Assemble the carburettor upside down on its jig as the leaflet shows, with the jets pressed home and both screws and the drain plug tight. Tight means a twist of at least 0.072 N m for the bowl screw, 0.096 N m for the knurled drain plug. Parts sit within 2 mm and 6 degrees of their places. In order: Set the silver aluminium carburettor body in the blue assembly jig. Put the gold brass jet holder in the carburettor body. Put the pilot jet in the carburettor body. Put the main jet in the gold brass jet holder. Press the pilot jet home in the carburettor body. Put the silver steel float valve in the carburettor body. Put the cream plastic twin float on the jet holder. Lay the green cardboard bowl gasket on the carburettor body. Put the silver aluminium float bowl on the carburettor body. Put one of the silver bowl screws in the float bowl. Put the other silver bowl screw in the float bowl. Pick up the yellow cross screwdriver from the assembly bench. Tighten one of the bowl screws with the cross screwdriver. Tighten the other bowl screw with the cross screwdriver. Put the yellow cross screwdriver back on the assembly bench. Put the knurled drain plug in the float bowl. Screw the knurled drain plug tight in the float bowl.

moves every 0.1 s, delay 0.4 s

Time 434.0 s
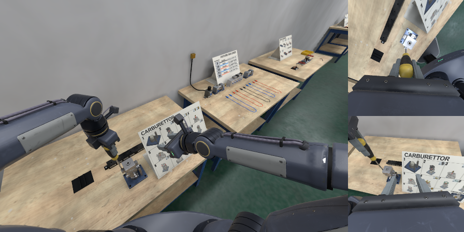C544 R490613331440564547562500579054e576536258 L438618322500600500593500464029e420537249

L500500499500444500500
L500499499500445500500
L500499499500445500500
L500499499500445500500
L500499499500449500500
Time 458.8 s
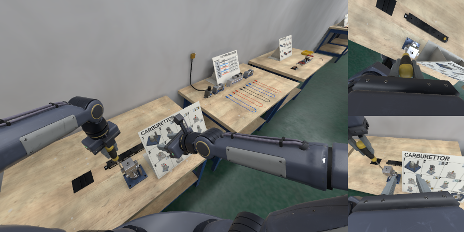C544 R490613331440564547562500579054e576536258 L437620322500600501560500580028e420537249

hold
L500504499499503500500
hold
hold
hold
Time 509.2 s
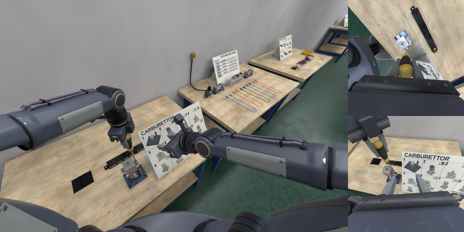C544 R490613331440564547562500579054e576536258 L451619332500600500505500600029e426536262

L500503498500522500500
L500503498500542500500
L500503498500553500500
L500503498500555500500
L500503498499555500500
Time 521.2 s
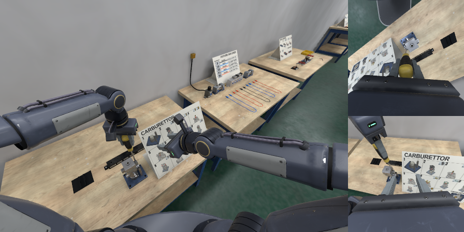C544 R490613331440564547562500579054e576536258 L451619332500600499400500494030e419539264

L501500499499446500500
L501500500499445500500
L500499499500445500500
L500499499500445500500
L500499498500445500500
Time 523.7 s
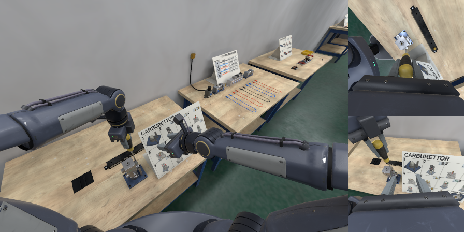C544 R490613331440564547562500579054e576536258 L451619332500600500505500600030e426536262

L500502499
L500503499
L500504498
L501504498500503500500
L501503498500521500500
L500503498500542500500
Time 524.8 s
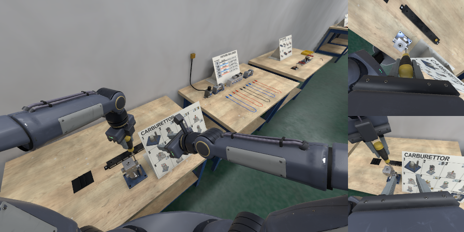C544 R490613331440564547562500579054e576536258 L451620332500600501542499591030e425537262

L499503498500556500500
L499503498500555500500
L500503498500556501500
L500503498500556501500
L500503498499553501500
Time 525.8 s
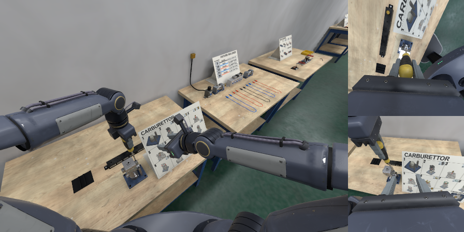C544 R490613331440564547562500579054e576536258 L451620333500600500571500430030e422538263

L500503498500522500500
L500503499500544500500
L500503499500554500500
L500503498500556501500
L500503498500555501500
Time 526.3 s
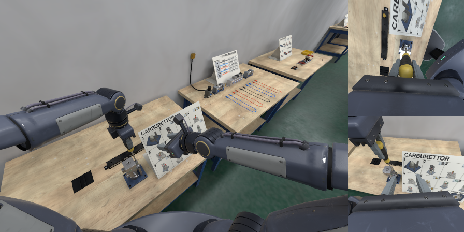C544 R490613331440564547562500579054e576536258 L451620332500600500565500424030e422538263

L500503498499555500500
L500503498499555500500
L500503498499557500500
L500503497500556501500
L499503498500556501500
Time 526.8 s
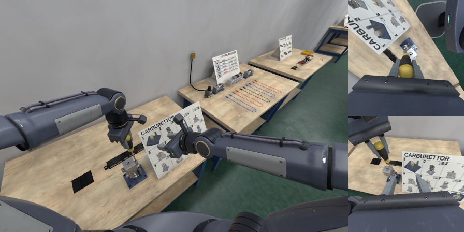C544 R490613331440564547562500579054e576536258 L452620333500600501477501403029e421538264

L499503498500556500500
L499503498499553500500
L500503498499535500500
hold
L500503498500503500500
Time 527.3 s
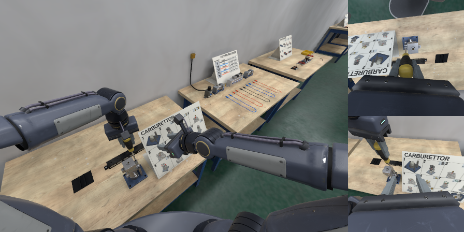C544 R490613331440564547562500579054e576536258 L452620332500600501406500465029e419539264

hold
hold
hold
hold
hold
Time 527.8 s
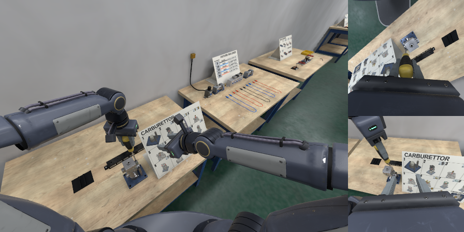C544 R490613331440564547562500579054e576536258 L451620332500600500400500505029e418540265

hold
hold
hold
hold
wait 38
L499500499
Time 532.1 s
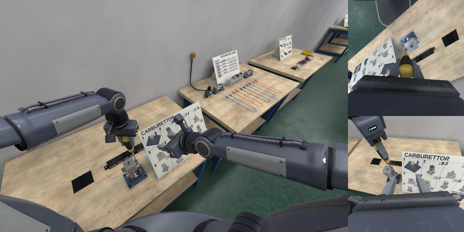C544 R490613331440564547562500579054e576536258 L452620332500600500400500505029e418539265

L499498499
L500495499
L501493499500497500500
L501494499500479501500
L500497499500458500500
L500499499500447500500
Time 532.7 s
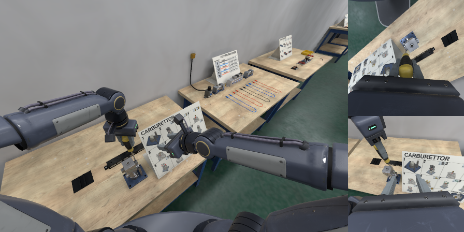C544 R490613331440564547562500579054e576536258 L451620332500600500400500505029e418539265

L500500499500446500500
L501499499500445501500
L500499498500445500500
L500499498500444500500
L500499498500445500500
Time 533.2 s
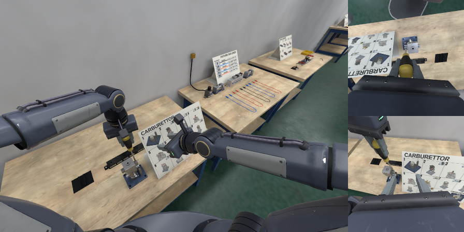C544 R490613331440564547562500579054e576536258 L451619332500600499414500449029e419539264

L501499499500445501500
L501499499500445500500
L500499499500445500500
L500499499500445500500
L500499499500445500500
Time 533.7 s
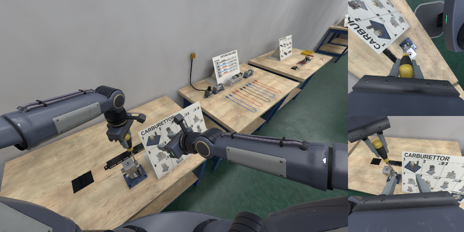C544 R490613331440564547562500579054e576536258 L451618332500600500495500400029e421538263

L500500499500445500500
L500499498500445500500
L501499498500444500500
L500499499500445500500
L500500499500445500500
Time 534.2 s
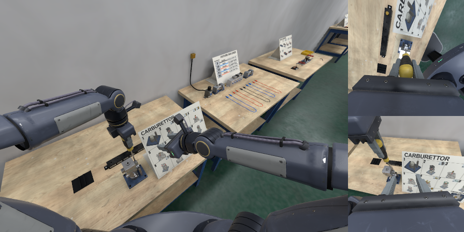C544 R490613331440564547562500579054e576536258 L451618332500600500580500440029e422538263

L500499499500445500500
L500499498500446500500
L500499499500444500500
L501499499500444500500
L501499499500445500500
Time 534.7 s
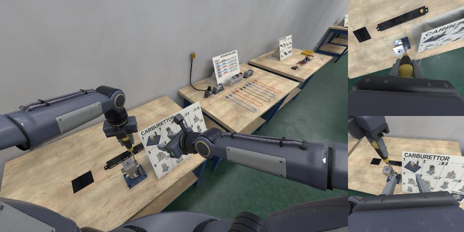C544 R490613331440564547562500579054e576536258 L451619332500600500594500533029e424537262

L500499498500448500500
L500499499501466500500
L500499499501486500500
hold
hold
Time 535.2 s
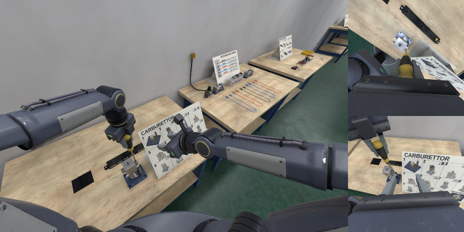C544 R490613331440564547562500579054e576536258 L451618332500600500526500597029e425537262

hold
L500500499
L500501499
L500503499
L500504498
L500504498
L500504499500503500500
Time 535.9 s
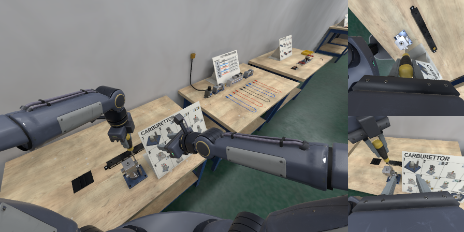C544 R490613331440564547562500579054e576536258 L451619332500600500505500600029e425537262

L500503499500522500500
L500502498500542501500
L500502498500553501500
L500503498499556500500
L500503499499555500500
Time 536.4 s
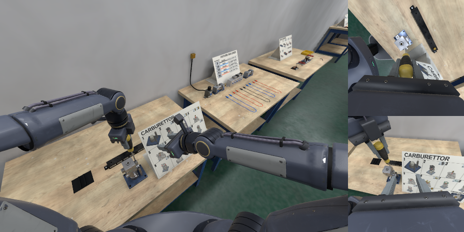C544 R490613331440564547562500579054e576536258 L451620332500600500507500600029e426537262

L499503498499556501500
L499502498500556501500
L499503498500556500500
L500503498500557500500
L500503498499556501500
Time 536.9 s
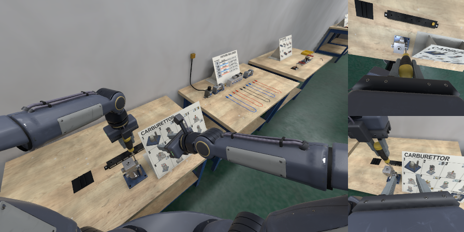C544 R490613331440564547562500579054e576536258 L451620332501600501580499560029e424537263

L500503498499556501500
L499503498499552501500
L499503498500534500500
L499503498500514500500
hold
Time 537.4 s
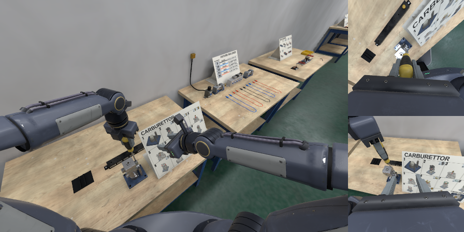C544 R490613331440564547562500579054e576536258 L451620332500600501594500467029e423538263

hold
hold
L500503498499522501500
L500503498499544501500
L500503499499555500500
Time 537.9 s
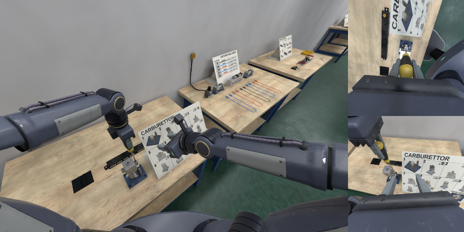C544 R490613331440564547562500579054e576536258 L451620332501600501567500426029e422538263

L499503498499556500500
L499503498500556500500
L500503498500556501500
L500503498500556501500
L500503498499556501500
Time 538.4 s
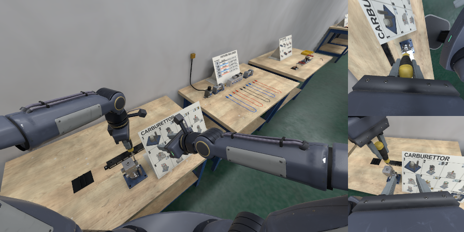C544 R490613331440564547562500579054e576536258 L451620332501600500515500401029e421538264

L499503498499556500500
L499503498499555500500
L499503498500556500500
L500503498500554500500
L499503498500534501500
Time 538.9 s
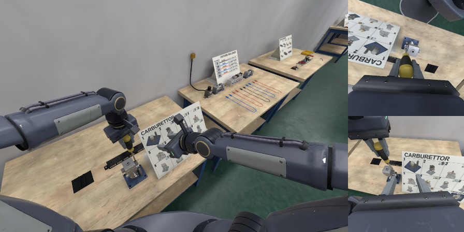C544 R490613331440564547562500579054e576536258 L451620332500600500427500432029e420539264

L499503499499514501500
hold
hold
hold
hold
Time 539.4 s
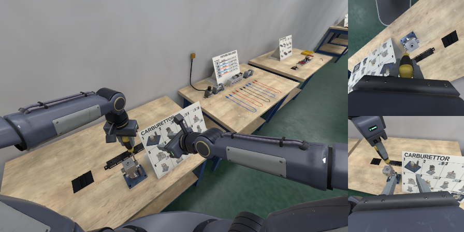C544 R490613331440564547562500579054e576536258 L451620332500600500400500504029e418539265

hold
L500503498
hold
hold
L499503498500500500500
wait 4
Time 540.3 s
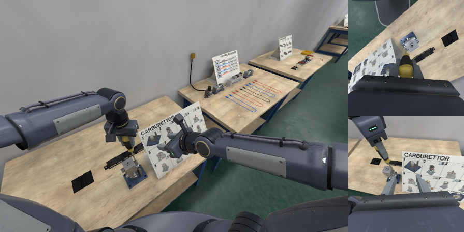C544 R490613331440564547562500579054e576536258 L451620332500600500400500505029e418540265

hold
L500500498
L500498498
L500495499
L500493499500497500500
L500494498500478500500
L500497498500458500500
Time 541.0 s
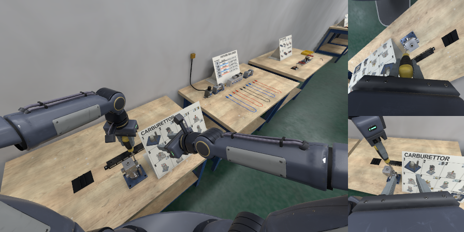C544 R490613331440564547562500579054e576536258 L451620332500600500400500505029e418540265

L500499499500447500500
L500499500500445500500
L500499499500445500500
L501499499500444500500
L501499498500444500500
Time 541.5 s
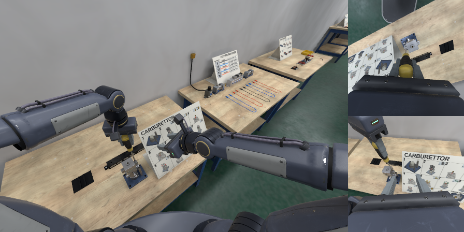C544 R490613331440564547562500579054e576536258 L451619332500600500403500476029e419539264

L500499499500445500500
L500499499500446500500
L500500499500445500500
L500500498500446500500
L500499498500445500500
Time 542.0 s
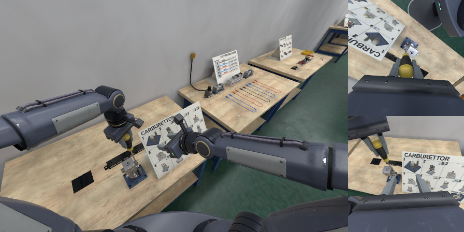C544 R490613331440564547562500579054e576536258 L451618332501600500467500406029e420538263

L500499499500445500500
L500499499499445500500
L501499499499445500500
L501499499500446500500
L500499499500445500500
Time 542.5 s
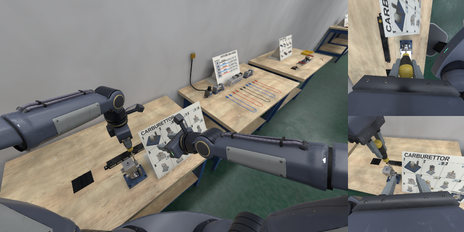C544 R490613331440564547562500579054e576536258 L451619332500600500559500419029e422538262

L500499498500445500500
L500499499500445500500
L500500499500445500500
L501499499501446500500
L500499498500444500500
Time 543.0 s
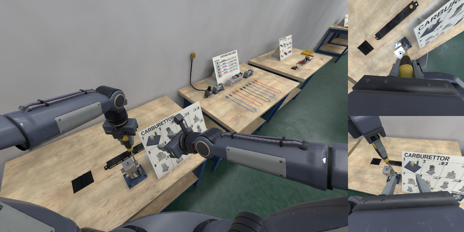C544 R490613331440564547562500579054e576536258 L451619332500600500600500504029e423537262

L500499498500445500500
L500500499500448500500
L501499499500466500500
L501499499500487500500
hold
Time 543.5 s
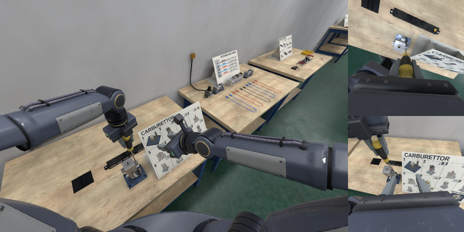C544 R490613331440564547562500579054e576536258 L451619332500600500553500585029e425537262

hold
hold
L500500498
L501501498
L501503498
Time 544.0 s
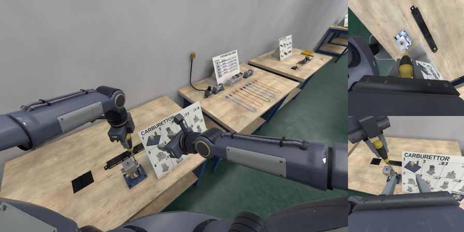C544 R490613331440564547562500579054e576536258 L451619332500600500505500600029e425537262

L501504499
L500504499
L500504498500503500500
L500503498500521500500
L500503498500542500500
L500503498500553500500
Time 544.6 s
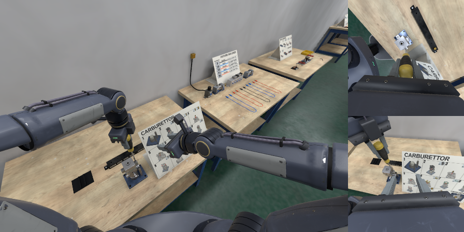C544 R490613331440564547562500579054e576536258 L451620332500600500505500600029e426537262

L500503498500556500500
L499503498499555500500
L499503499499556500500
L499503499499557500500
L500503498500555501500
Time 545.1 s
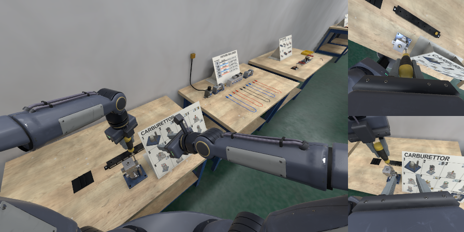C544 R490613331440564547562500579054e576536258 L452620332500600501559499581029e425537263

L500503498500556501500
L500503498499557500500
L499503498499557500500
L500503498499553500500
L500503498499534501500
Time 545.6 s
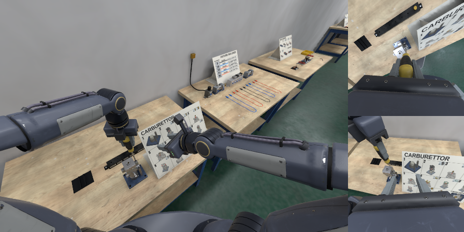C544 R490613331440564547562500579054e576536258 L452621332500600501600500496029e423537263

L500503498499514501500
hold
hold
hold
L499503498499522500500
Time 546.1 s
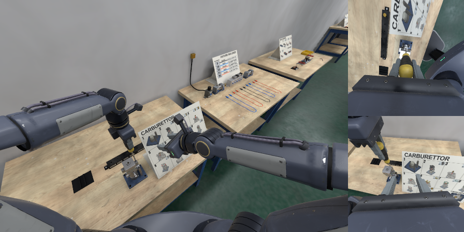C544 R490613331440564547562500579054e576536258 L452621332500600500568500426029e422538264

L499503498499543500500
L499503498499555500500
L499503498499555500500
L499503498500557500500
L499503497500556500500
L500503497500557501500
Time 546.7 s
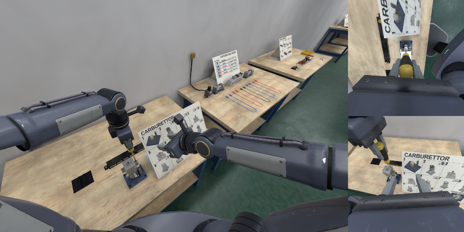C544 R490613331440564547562500579054e576536258 L452621332500600501543500410029e421538264

L500503498499556501500
L499503498499555501500
L499503498499556500500
L499503498499556500500
L499503498499553500500
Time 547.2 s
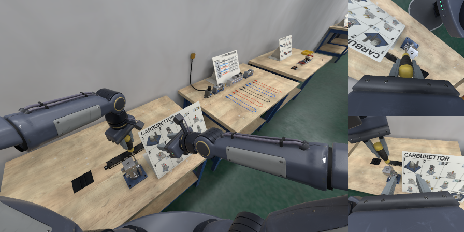C544 R490613331440564547562500579054e576536258 L452621332500600501449501414029e420539264

L500503498499535500500
hold
hold
L499503498
hold
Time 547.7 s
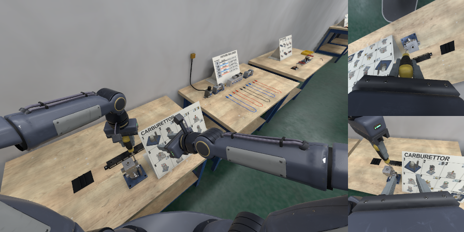C544 R490613331440564547562500579054e576536258 L452621332500600500400500492029e418539265

hold
hold
hold
hold
hold
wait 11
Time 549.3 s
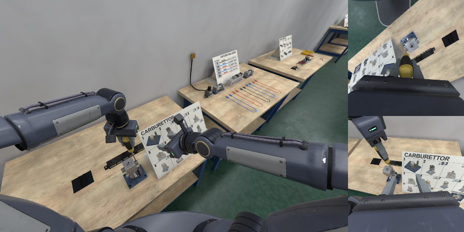C544 R490613331440564547562500579054e576536258 L452621332500600500400500505029e418540265

hold
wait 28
L499500499
L499496499
L500493499
L501491499501497500500
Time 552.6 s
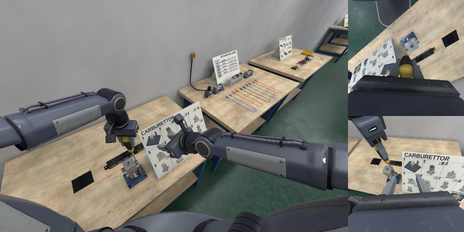C544 R490613331440564547562500579054e576536258 L452621332500600500400500505029e418540265

L501494499501479500500
L500497498500459500500
L500499499500447500500
L500499499500445500500
L500499499500445500500
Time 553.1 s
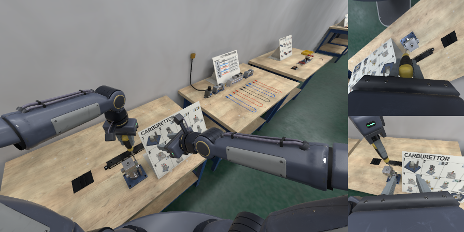C544 R490613331440564547562500579054e576536258 L452618332500600500400500501029e418539264

L500499498500445500500
L501499498500445500500
L501499498500444500500
L500499499500446500500
L500500499500445500500
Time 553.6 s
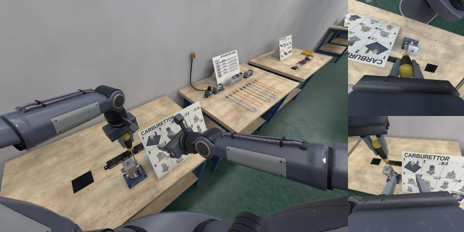C544 R490613331440564547562500579054e576536258 L451618332500600500440500420029e420539263

L501500499500445500500
L500499498499444500500
L500499498500445500500
L500499499500445500500
L500499499500445500500
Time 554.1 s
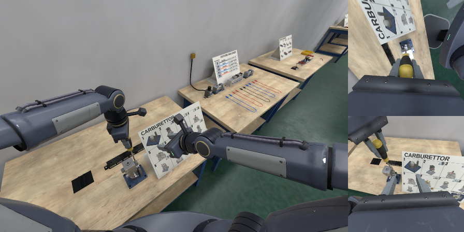C544 R490613331440564547562500579054e576536258 L452618332500600500533500406029e421538263

L500499499500445500500
L501499499500444500500
L501499498500444500500
L500500498500445500500
L500500499500445500500
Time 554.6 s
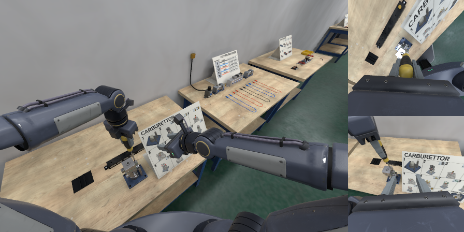C544 R490613331440564547562500579054e576536258 L451618332500600500597500475029e423538262

L500499499500445500500
L500499499500444500500
L500499499501444500500
L500499499501448500500
L501498498500466500500
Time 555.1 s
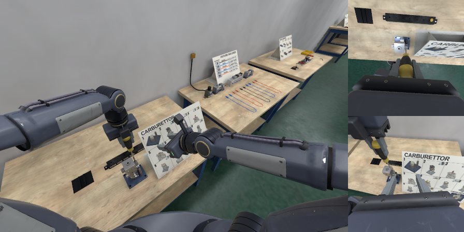C544 R490613331440564547562500579054e576536258 L452618332500600500575500566029e424537262

L500499498
hold
hold
hold
L500500500
